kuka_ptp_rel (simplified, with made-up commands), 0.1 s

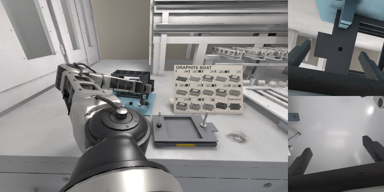R joints 95 19 68 110 78 108 49, 160 -554 1023, 0 0 -100, 0 100 0, 110. L joints 79 120 -102 96 17 -36 93, 231 791 932, 38 81 -44, -90 43 0, 105. Torso joints 357. Base. Head 77 28. Camera 60 88 1259, 20 86 -47, 97 -23 0

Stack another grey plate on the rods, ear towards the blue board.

L: PTP_REL {A1 -0.11, A2 -1.48, A3 -0.13, A4 -2.60, A5 0.55, A6 1.18, A7 -0.23}
